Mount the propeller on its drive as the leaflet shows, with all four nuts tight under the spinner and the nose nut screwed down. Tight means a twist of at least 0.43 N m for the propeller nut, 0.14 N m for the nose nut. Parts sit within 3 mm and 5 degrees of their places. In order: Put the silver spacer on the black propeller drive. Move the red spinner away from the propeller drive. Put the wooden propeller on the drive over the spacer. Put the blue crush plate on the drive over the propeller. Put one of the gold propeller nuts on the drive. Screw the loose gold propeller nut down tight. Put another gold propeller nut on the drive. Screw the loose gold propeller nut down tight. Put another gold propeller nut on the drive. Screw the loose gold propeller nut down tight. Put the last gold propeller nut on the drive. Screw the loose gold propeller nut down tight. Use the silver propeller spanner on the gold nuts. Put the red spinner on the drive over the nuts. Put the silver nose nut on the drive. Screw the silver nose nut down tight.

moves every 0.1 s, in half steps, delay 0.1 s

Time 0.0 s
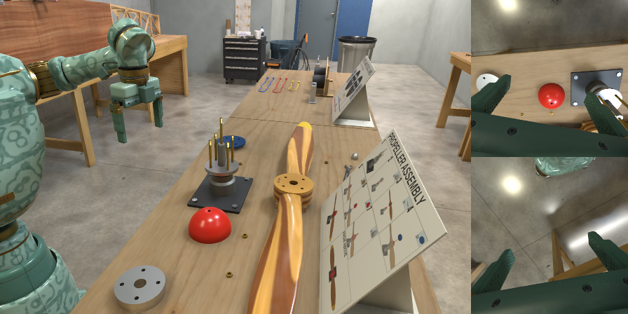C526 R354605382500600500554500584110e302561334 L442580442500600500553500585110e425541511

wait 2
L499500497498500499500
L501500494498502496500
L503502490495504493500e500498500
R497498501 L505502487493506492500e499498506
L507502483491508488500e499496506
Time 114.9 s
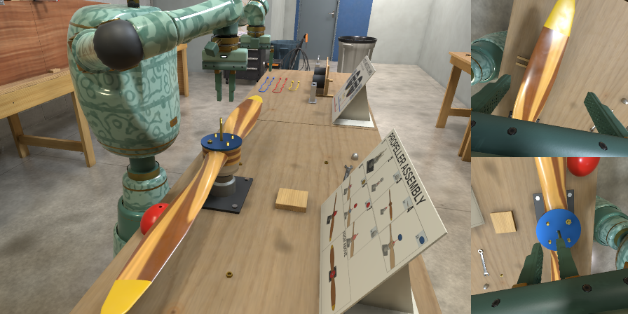C526 R494566467500600500401500513021e445523415 L520570581500600500599500488110e495528648

hold
hold
hold
hold
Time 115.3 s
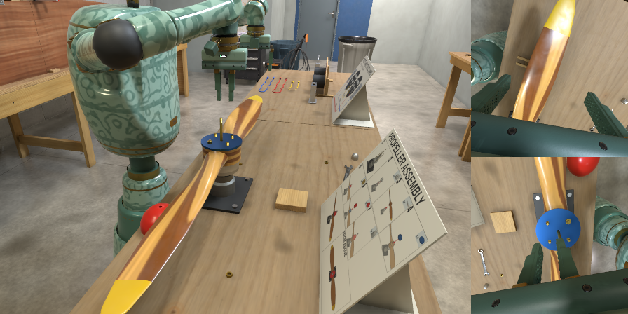C526 R494566467500600500401500513021e445523415 L520570581500600500599500488110e495528648

hold
hold
hold
R499500497500498500513
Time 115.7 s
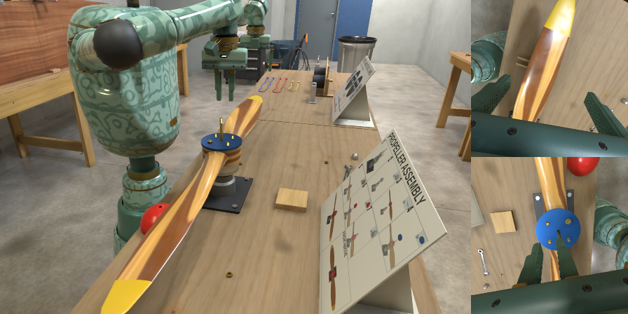C526 R494566467500600500401500513021e445523415 L520570581500600500599500488110e495528648

R500508488500494500500
R500518475500486500500
R501532454500474500500
R501546436500464500500
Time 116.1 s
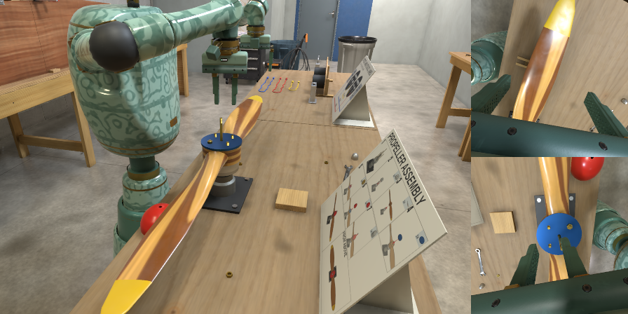C526 R494568464500600500400500505034e443524414 L520570582500600500599500488110e495528648

R502558419500454500500
R504566408500448500500
R502572402500444500500
R501574400498444499500
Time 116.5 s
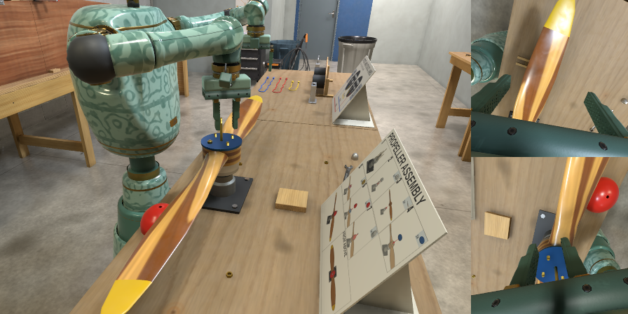C526 R495583444499600500406499467034e432530408 L520570581500600500599500488110e495528648

R501574397499444497500
R501572397499444497500
R502572395498442499500
R503570396498442499500
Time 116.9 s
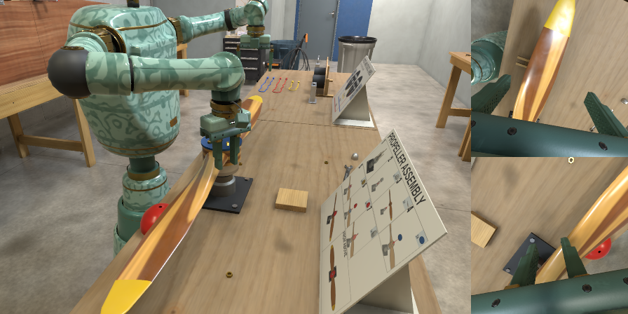C526 R495597425500600500423500436034e426534406 L520570581500600500599500488110e495528648

R504570399500444500500
R503570401500444500500
R502572402499444497500
R503572410499444497500
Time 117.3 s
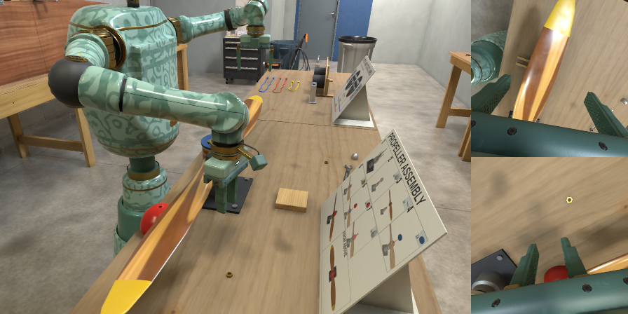C526 R495612404499600501455500411034e425539406 L520570581500600500599500488110e495528648

R503568426498450499500
R504562445498458499500
R504550468499468497500
R503534486499480497500
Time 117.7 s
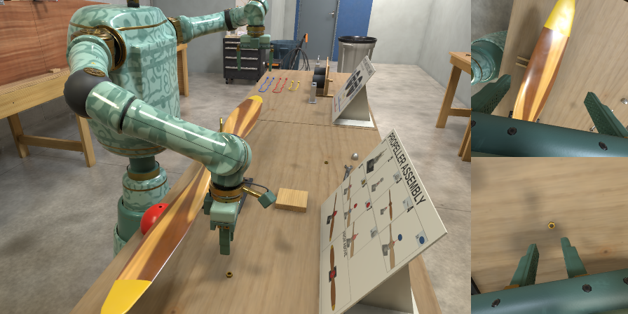C526 R496626390499600500488500401034e430544408 L520570581500600500599500488110e495528648

R502518497498490499500
hold
R502500501
hold
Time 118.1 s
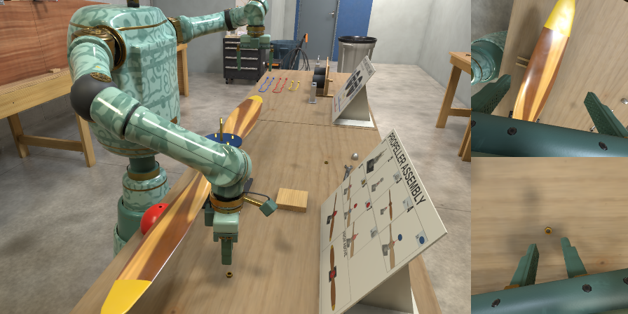C526 R496629389499600500495500400034e432547409 L520570581500600500599500488110e495528648

R500500500501500498492
R502508501
R502522501
R504538500
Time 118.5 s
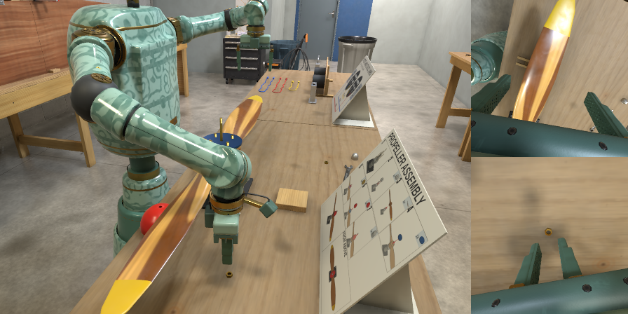C526 R496630389500600500495500400026e432547409 L520570581500600500599500488110e495528648

R504550500500502500500
R503550502
R501542503
R499528502498500499500
